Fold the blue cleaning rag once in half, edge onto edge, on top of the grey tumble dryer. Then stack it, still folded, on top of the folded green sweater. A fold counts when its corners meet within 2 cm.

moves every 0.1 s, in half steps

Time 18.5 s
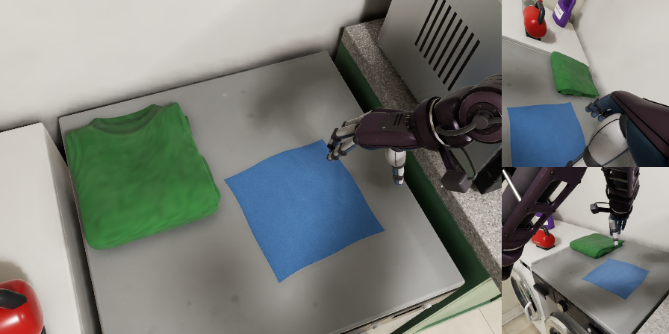C559 R545641336500600500409500542081t513490603i518589604m503590605r489590602l476588586e611567288

R498500498t500501500i500499500m500499500r500499500l500499500
R504512498500508500500t500512501i500488501m500488500r500488500l500491504
R514534500500520500500t500511501i500486501
R524552500500530500500t500514501i500487501m500488500r500489500
R528556500500536500500t500512500i500489500m500488500r500489500l501487503
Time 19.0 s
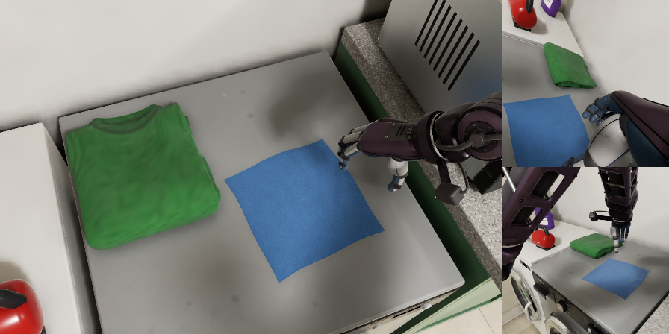C559 R548648336499600500416500554060t513503605i518574606m503577605r489577602l476579590e608565288

R528558498500536500500t500512500i500489500m500488500r500488500l501483502
R528558498500536498500t500512500i500490500m500488500r500489500l500489502
R526558500500536498500t500501500i500500499m500498500l500496500e452496524
R528558500502536500500t501512498i500494499m500497499r500494500l500498500
R530560500502536500500t500503500i500495500m500495500r500495500l500497500
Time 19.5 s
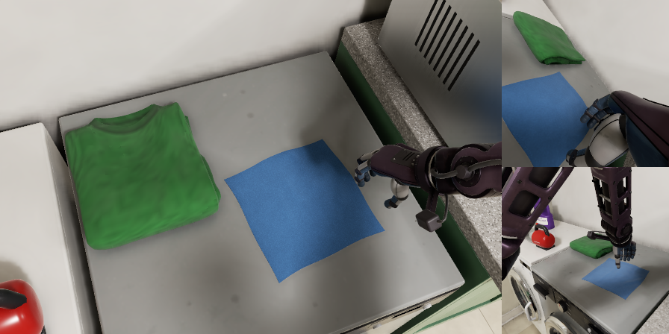C559 R555662337500600500435500576035t513517604i518564605m503566605r490564602l477565592e598562292

R528558500500536500500i500495500m500495500l500497500e486526538
R526554500500534498500t500500501m500496500e492530536
R522548500500530498500t501515497i500493499m500497499
R516534498500520498500t500502500i500499500m500499500
R508516498500510500500t500498500i500501500
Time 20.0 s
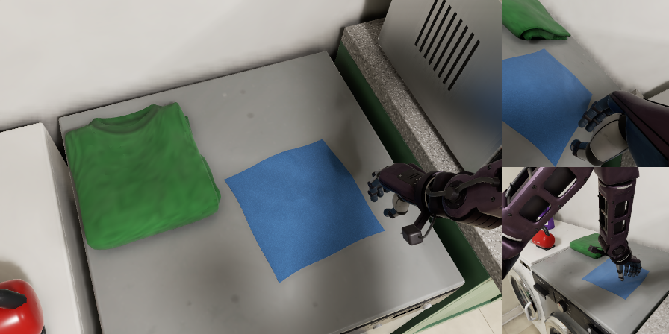C559 R561673337500600500455500589022t513524604i518557605m503560605r490561602l477562592e596568300

Rt499493501
hold
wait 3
R496498498
hold
R496498498
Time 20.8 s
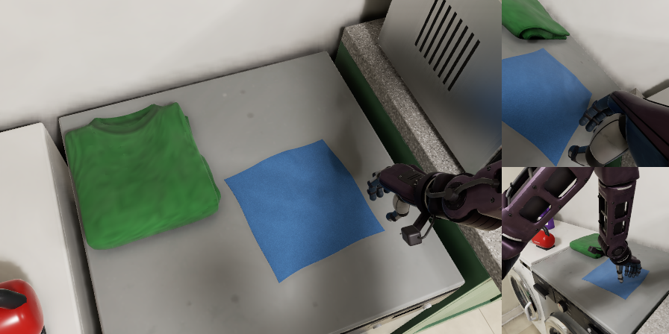C559 R561673337500600500455500589029t513519604i518560605m503560605r490561602l477562592e596569300

hold
hold
R498504498
R498526498
R500550498
R500562498
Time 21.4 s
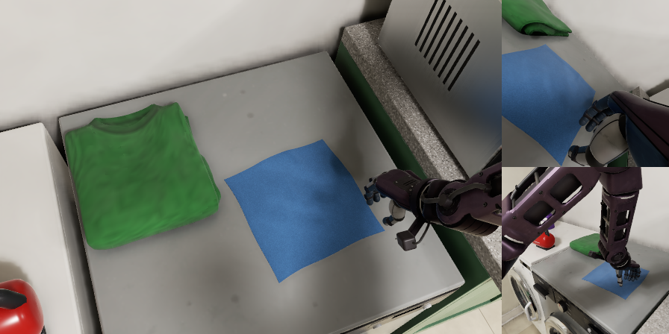C559 R561679337500600500455500589029t512519604i518560605m503560605r490561602l477562592e596573303

R500562498
R500554498
R500544498
R498536498e496536522
R498528498e496528516
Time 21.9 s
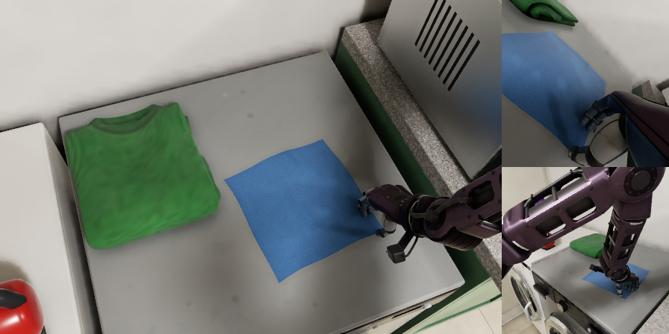C559 R561690337500600500455500589029t512519604i518560605m503560605r490561602l477562592e598584310

R498516498
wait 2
Ri500500501
hold
R498504500t500505500i500496500m500496500r500495500l500495500
R496504502i500495500
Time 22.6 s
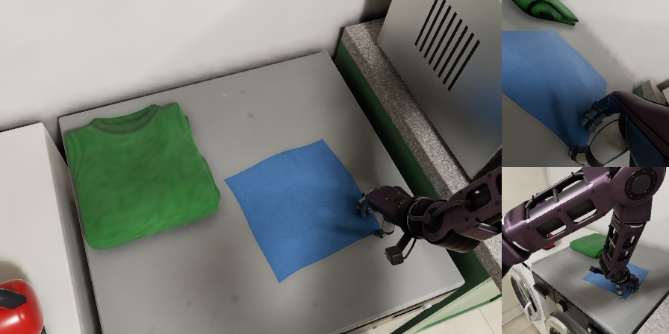C559 R561691337500600501455499589025t512521604i518559605m503558605r490559602l477560592e598586311

R496504504i500494500m500495500r500494500l500495500
R496504504t500504500i500495500m500496500r500494500l500495500
R496504504t500504500i500495500m500496500r500494500l500495500
R496504504i500495500m500496500r500494500l500495500
R496504504t500504500i500495500m500496500r500494500l500495500
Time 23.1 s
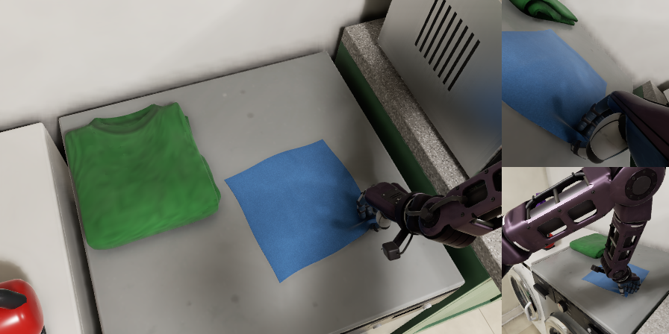C559 R560691339500600500455499589013t513526604i517551605m503552605r490550602l476553592e597586311

R496504506t500504500i500495500m500496500r500494500l500495500
R496504506t500505500i500495500m500496501r500494500l500495500
R496504506t500505500i500495500m500496501r500494500l501494500
R496504504t500506500i500495500m500496500r500494500l501494500
Rt500506500i500495500m500495500r500495499l500494500
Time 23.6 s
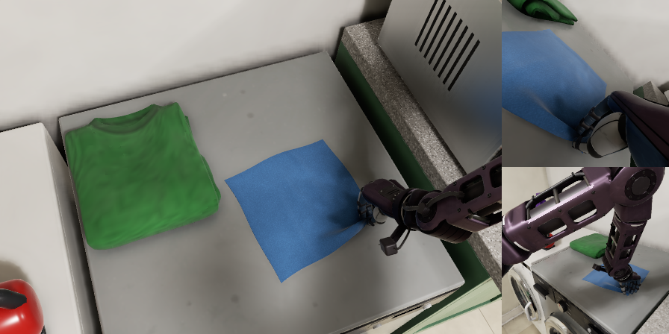C559 R559691340500600500455500589002t512530605i518544606m503545605r489541603l477544592e597586312

Rt500507499i500495499m500495500l500495500
Rt500508499i500494498m500495500
R498494502t500509499m500494500r500499500
R496472506t501509497i500497499m500499499
R490446514t501514495i499494498m500497498
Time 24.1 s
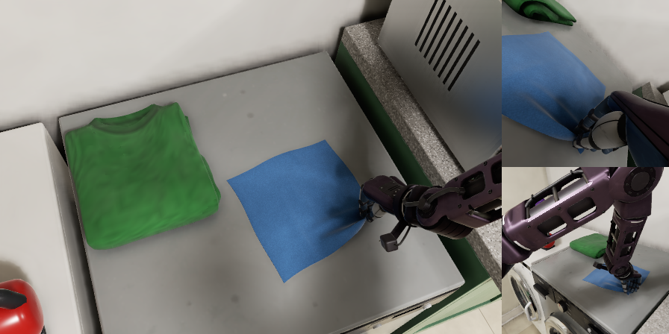C559 R559688341500600500455500589000t512532606i518543606m503542606r489538602l477540592e596585311

R482426524t502521493i498490496m501494497
R476422538t502520494
R470428552
R467448564
R461472572
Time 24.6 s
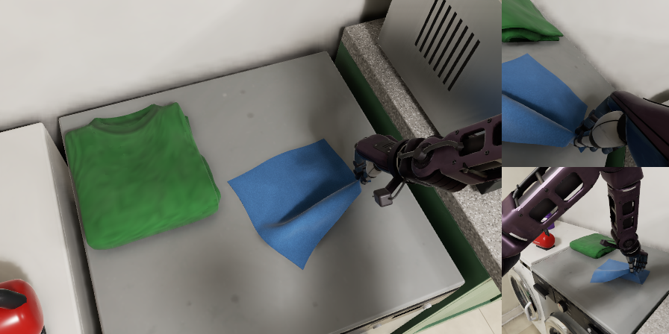C559 R553673353500600500455500589000t511533606i516544606m504543607r489538602l477540592e589572305

R459500576
R459522576
R468528560
hold
R496504508
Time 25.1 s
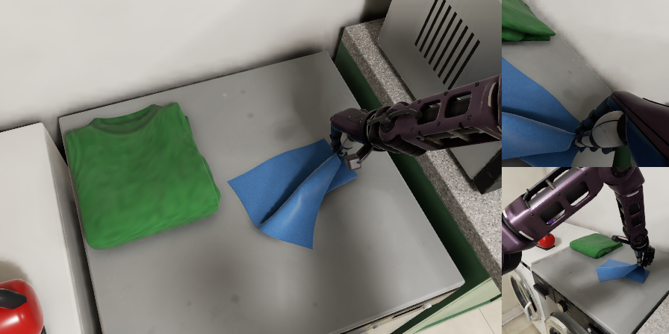C559 R546676366500600499455501589000t511533606i516544606m504543607r489538602l477540592e579579312

hold
hold
hold
hold
hold
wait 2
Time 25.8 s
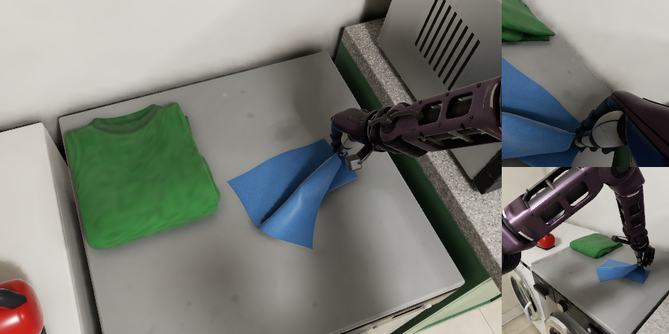C559 R546676366500600500455500589000t511533606i516544606m504543607r489538602l477540592e579579312

R498516508
R494532518
R492546524
R490546522
R492540514
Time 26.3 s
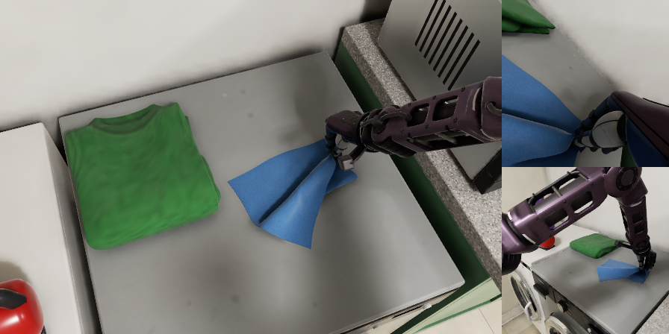C559 R545684370500600500455500589000t511533606i516544606m504543607r489538602l477540592e578586316

R494532508
R498518502
hold
hold
hold
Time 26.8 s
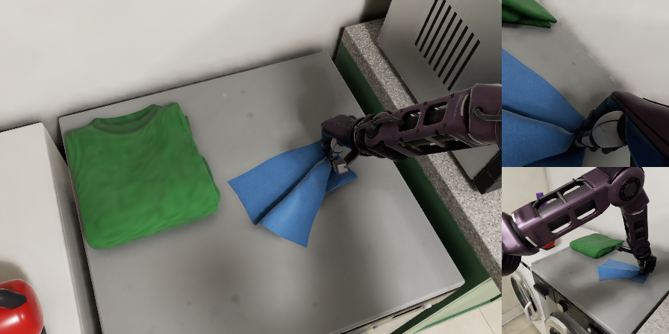C559 R544688372500600500455500589000t511533606i516544606m504543607r489538602l477540592e578591318

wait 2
Rt503518494
Rt502512496i501494498m500498498r500504501l499504500
Rt502500498i502505500m500506498r499510501l498512501
Rt501492499i501510500m500512500r500512500l499517501
Rt501490498i500513500m500512499r500512500l500511500
Rt500490499i500509499m500508500r501509500l501505499
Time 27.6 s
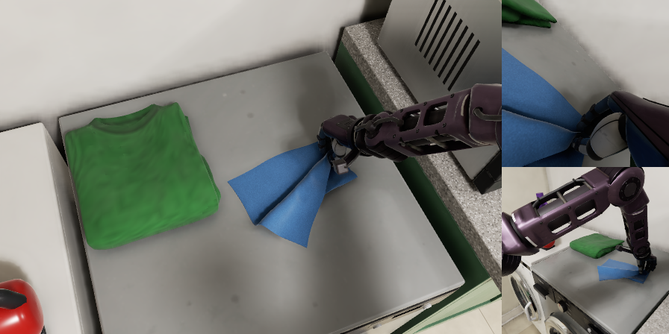C559 R544688372500600500455500589014t513527604i518554606m503554606r489551602l476555593e578591318

Rt500495499i500503499m500502499l502502499
Rt500499501
Rt500500501i500499500
R500494498
R500488498
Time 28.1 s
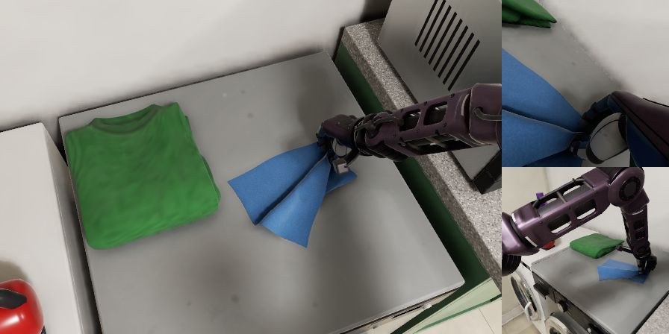C559 R544688372500600500455500589018t512524605i518555605m503555605r490555603l477556592e578591318

R500476498
R502466494
R508472480
R514484466e512476488
R520496458e518484490
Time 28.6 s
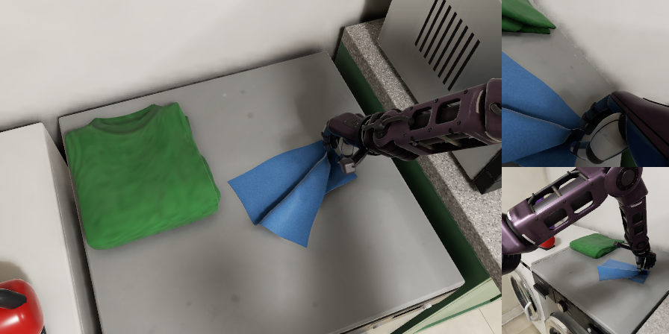C559 R546683368500600500455500589018t512524605i518554605m503555605r490555603l477556592e579585315

R518500460e520488492
R512502472e518496496
Re508500500
hold
hold
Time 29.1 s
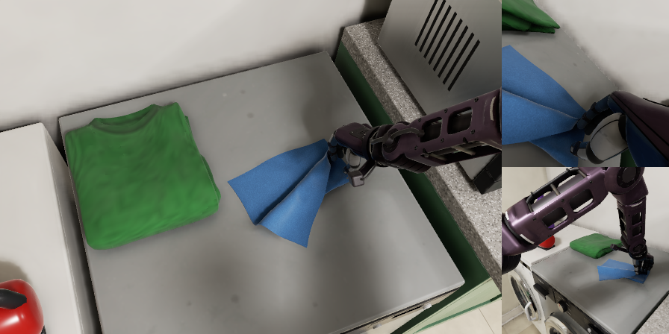C559 R548683363500600500455500589018t512524605i518554605m503554605r490555603l477556592e582583314

hold
R500516500490500494500
R498534504482500490500
R492538516484500490500
R484526526
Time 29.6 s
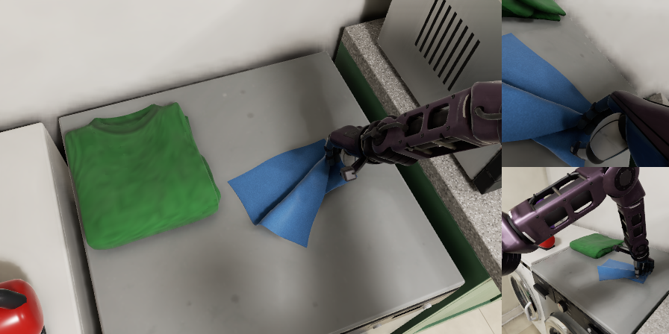C559 R547689365505599491455510589018t512524605i518554605m503554605r490555603l477556592e576586316

R480512536504500502500
R478504538510500506500
R478500542514500508500
R480502538514500508500
R486504526
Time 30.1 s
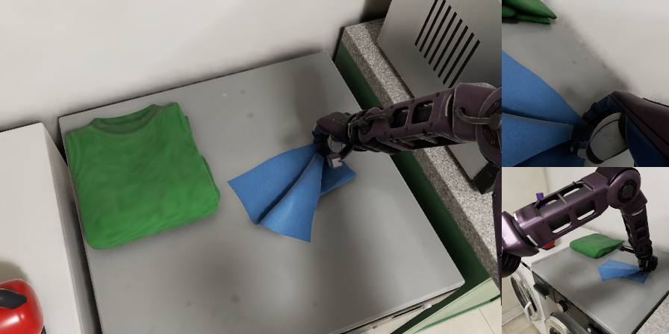C559 R543690375501600499455502589018t512524605i518554605m503554605r490555603l477556592e574593319

R494508510
hold
R500496498
R500472498
R498444492
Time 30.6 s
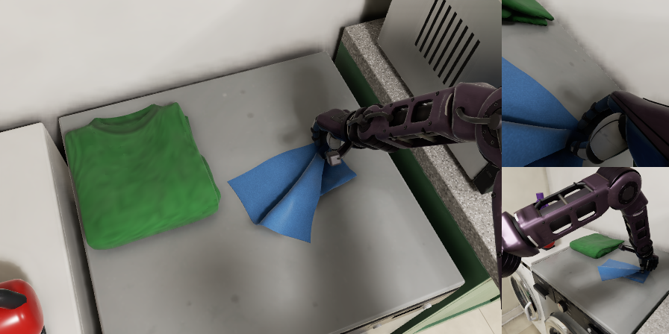C559 R542688376500600499455501589018t512524605i518554605m503554605r490555603l477556592e574593319

R490432466502498500500
R479440434502496500500
R471462408500494500500
R467478398500492500500
R467490392498490498500e490462476
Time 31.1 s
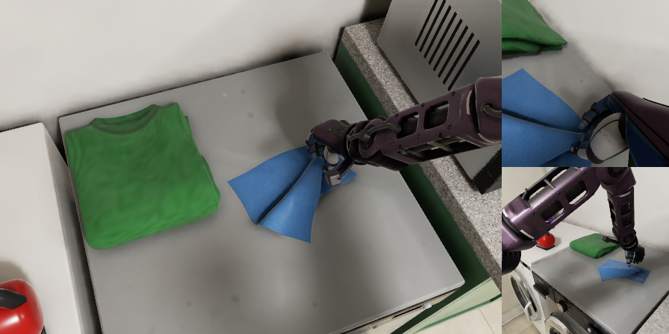C559 R537678359500600501451499587018t512524605i518554605m503554605r490555603l477556592e574579312

R465492392498490500500e490468480
R467494398498492500500e494480486
R469492408500494500500
R475494424500494500500
R482496440e506498498
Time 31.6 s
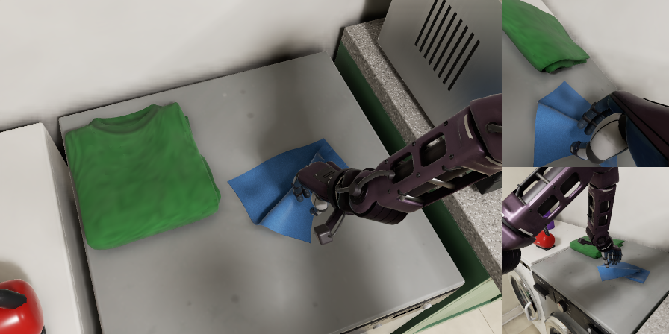C559 R530676337500600501446499584018t512524605i518554605m503554605r490555603l477556592e572573308

R490498464498496500500e510502502
Re508504502
hold
hold
hold
R502528498500514500500t500494499i500506500m500506500r500506499l500506500
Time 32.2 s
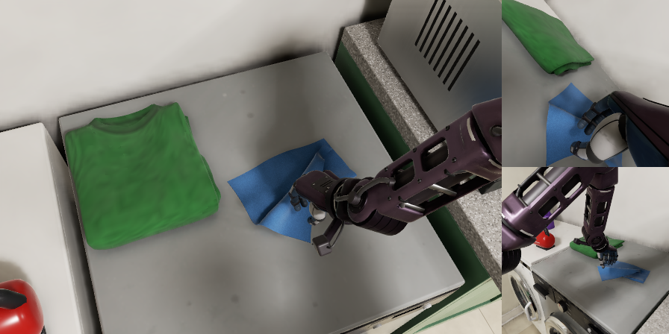C559 R529676334500600500445500584018t512524605i518554605m503554605r490555603l477556592e573573309

R506556496500526500500
R506570496500524500500t500495500
R504560498e494560532
R500546498
R500534498
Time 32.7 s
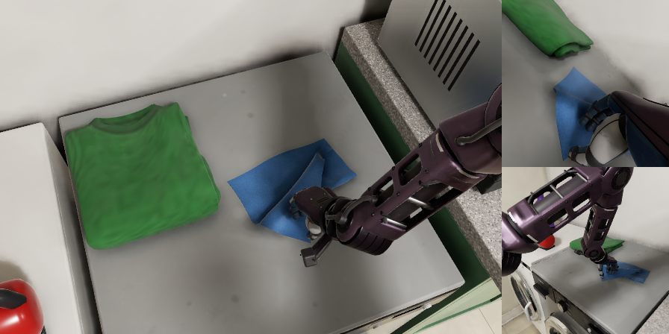C559 R530689334500600500456500590029t512518605i518560605m503560605r490561602l477562592e571586316

R498518498
R500508498
hold
Rt501500500
hold
R500506502t501505500i500496500m500496500r500496500l500496500
R498504504
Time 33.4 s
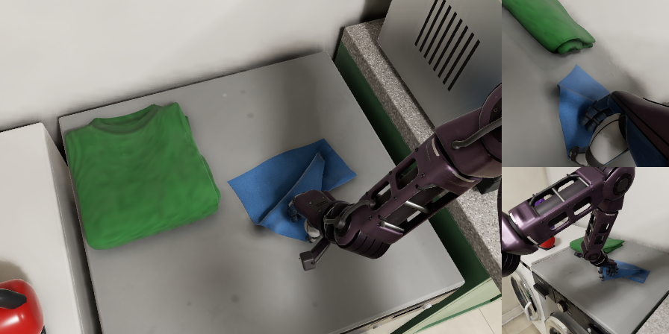C559 R530691334500600500456500590029t512519604i518560605m503560605r490560602l477562592e572588317

R496504506i500496500m500496500l500496500
R496506506t500505500i500496500m500496500r500496500l500495500
R496506506t500505500i500496500m500496500r500496500l500495500
R496506508i500496500m500496500l500495500
R494506508t501505500i500496500m500496500r500496500l500495500
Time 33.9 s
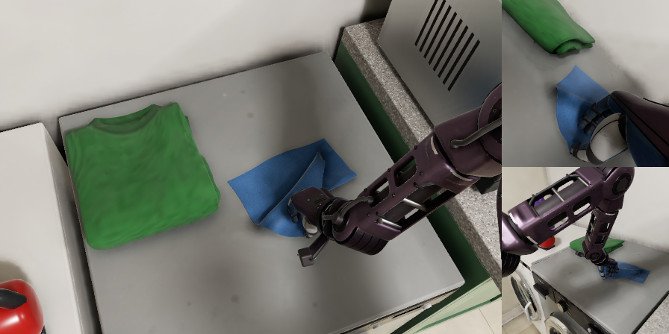C559 R529691336500600500456500590017t512523605i518553605m503553605r490554602l477554592e571588317

R494506508t501506500i500496500m500496500r500496500l500495500
R496506508i500496500m500496500r500496500l500495500
R496506508t501506499i500496500m500495500r500496500l500494500
R496506506t500506499i500496500m500495500r500496500l500494500
Rt500506500i500495500m500495500r500496500l500494500
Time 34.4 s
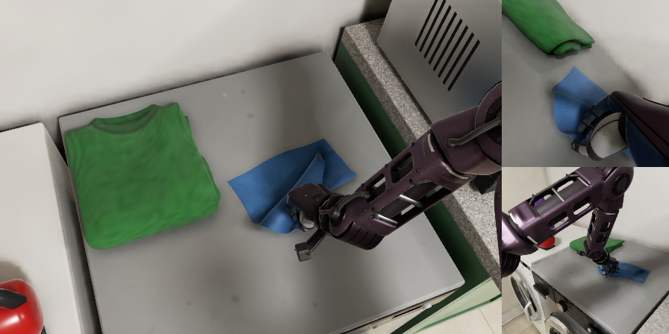C559 R528691337500600500456500590005t512529604i518547605m503547605r490548602l477546592e570588317

Ri500496500m500495500r500496500l500494500
Rt501504500i500496500m500495500r500496500
R498494502500496500500t501506500i500495499m500495500r500496500
R496474504500488500500t501505500i500495499m500495500r500496500
R492452508500478500500t501502499i500495498r500496500
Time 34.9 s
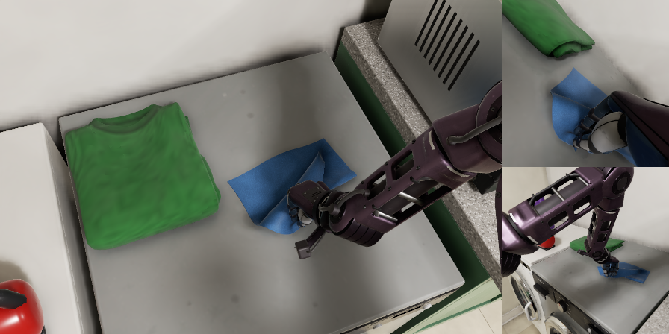C559 R528690338500600500453500588000t512532606i518542605m503542607r490542602l477540592e571587316

R486436508502470500500t501509497i499496499m500496498r500496500e510444472
R482436512502464500500t501515495i499494498m501495497e508450474
R478446516500460500500t502519494i499493497m501495497
R476458520500458500500i499493497
R474464522500460500500
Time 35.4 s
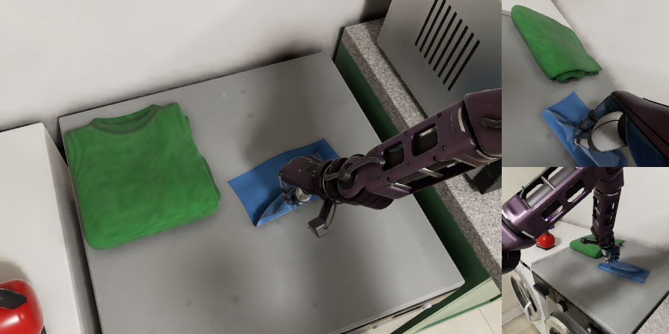C559 R523677342500600500430500571000t513535605i518540605m504542607r490538602l477540592e574577311

R474472522500460500500
R472480522500460500500
R470492522500458500500
R468502524500460500500
R468510526500460500500
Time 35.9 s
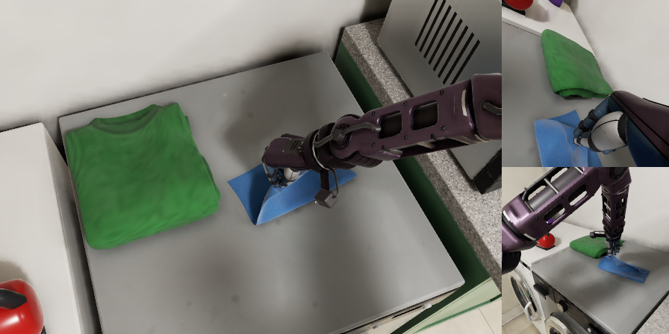C559 R517673348500600500410500544000t513535605i518541605m504542607r490538602l477540592e575580313

R468516526500460500500
R474514520500468500500
R486508510500482502500
R496500502502494502500
hold
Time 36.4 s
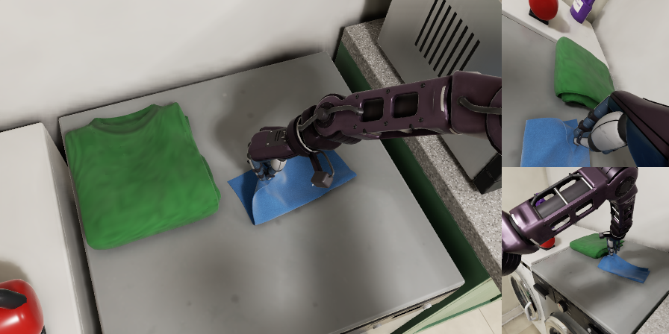C559 R512676352500600500403500524000t513535605i518541605m504542607r490538602l477540592e574588317

hold
hold
hold
hold
R488516508500494500500
R478532518500488500500
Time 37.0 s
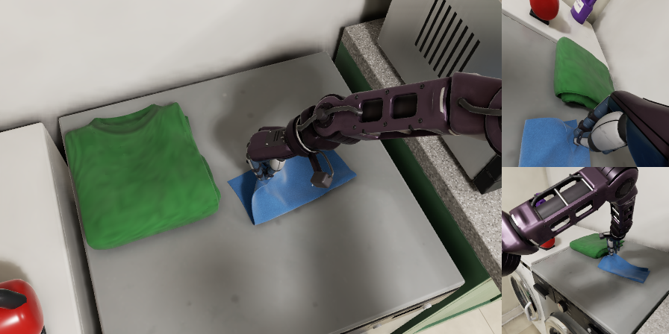C559 R511677353500600500402500522000t513535605i518541605m504542607r490538602l477540592e573589317

R472546524500486500500
R476548522500488500500
R482546512500492500500
R490538504
R496524498
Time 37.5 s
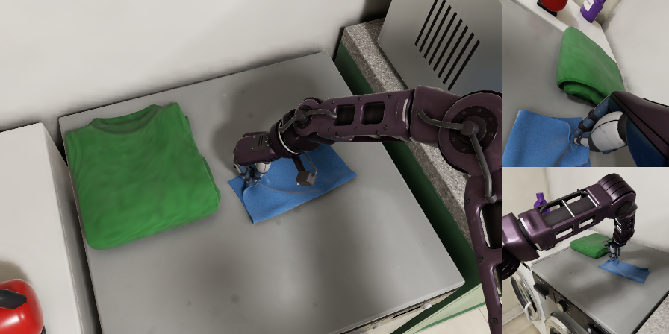C559 R506688357501600500401501515000t513535605i518541605m504542607r490538602l477540592e568601321

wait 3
R500498498
hold
R500496498
hold
hold
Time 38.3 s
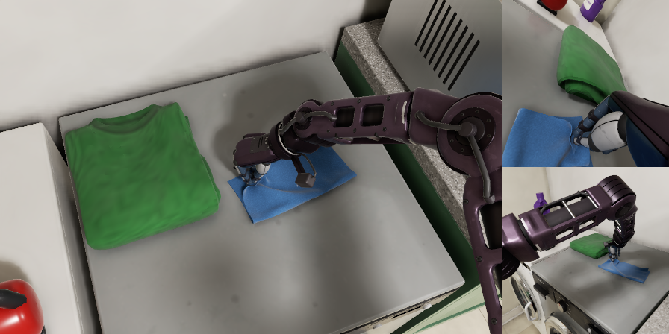C559 R506688357500600500401500515000t513535605i518541605m504542607r490538602l477540592e567602321

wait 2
Rt500509497i499498499m500498498r499504501l499504500
Rt500498499i500508501m500507499r499510501l498510501
Rt500490499i501512500m500510498r500513500l500515500
Rt499488500i500512501m500512499r500513500
Ri500508500r501508499
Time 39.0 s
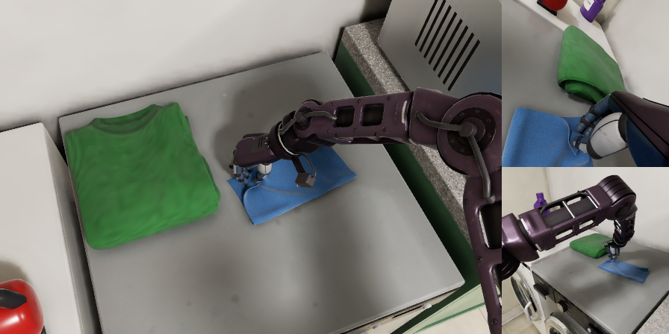C559 R506688357500600500401500515010t513528604i518551606m504551605r489550602l476553592e567602321

Rm500504500r500505500l501504499
Rt500499500r500502500
hold
R500496498
R500490496
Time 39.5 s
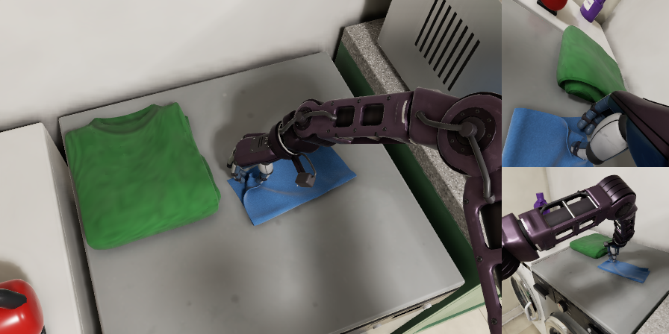C559 R506688357500600500401500515018t512524605i518555606m504555605r489555602l477557591e567602321

R502474496
R508464496
R524470496
R538486492
R548498492
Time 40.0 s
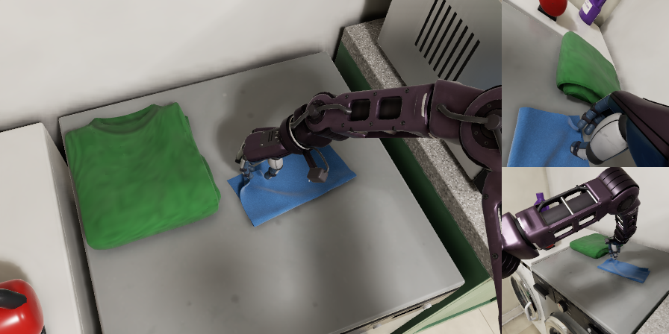C559 R511683356500600500401500515018t512524605i518555606m504555605r489555602l477557591e572597320

R546500492
R530500494
hold
R502500496
hold
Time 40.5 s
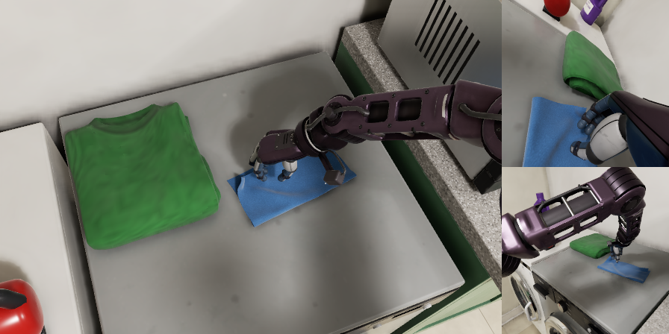C559 R516683355500600500401500515018t512524605i518555606m504555605r489555602l477557591e577596320

hold
R500514498
R498530498
R492538498
R482530500
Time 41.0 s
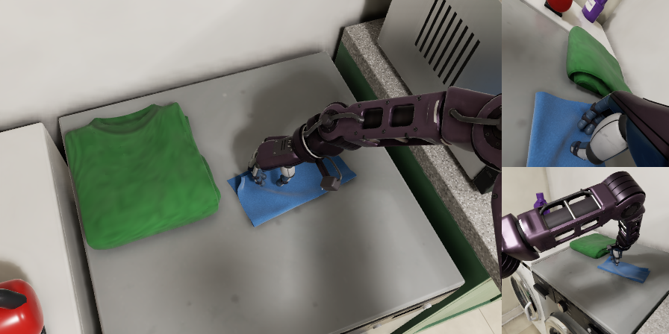C559 R515688355500600500401500515018t512524605i518555606m504555605r489555602l477557591e576600321

R472516500
R462506500
R456500500
R456500500
R456500502
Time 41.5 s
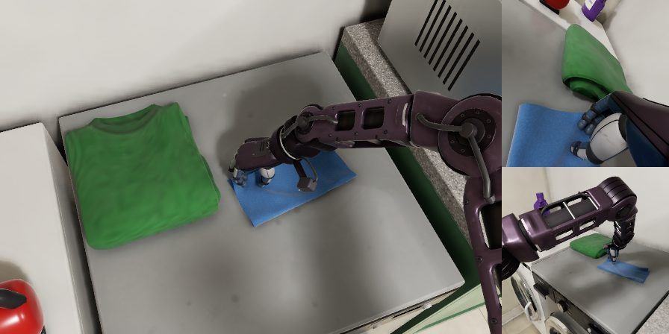C559 R506690356500600500401501515018t512524605i518555606m504555605r489555602l477557591e568603322

R460500502
R472502500
R488504498
R498504498
R502498498
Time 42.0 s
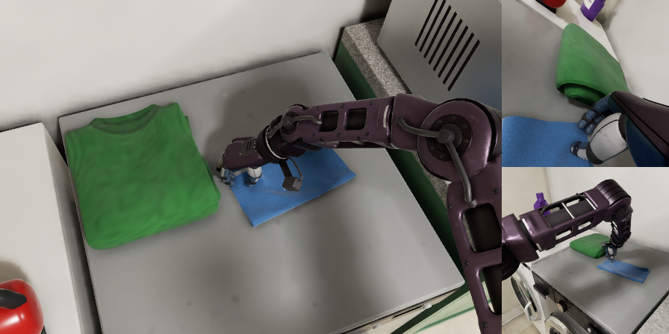C559 R502691357500600500401500515018t512524605i518554605m504555605r489555602l477557591e563604321

R502482498e510494500
R502462496
R512438490
R526426482
R538426476
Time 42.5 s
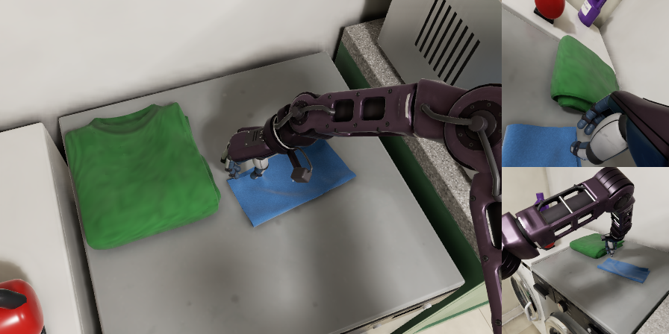C559 R504679355500600500401500515018t512524605i518554606m504555605r489555602l477557591e567597320

R542434472
R540444474
R534454476
R522470484
hold
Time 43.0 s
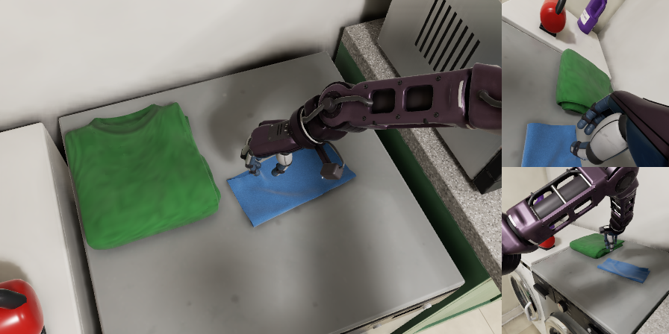C559 R512668350500600500401500515018t512524605i518554606m504555605r489555602l477557591e576585315

hold
hold
hold
R516506510500516500500
R534512524500530500500
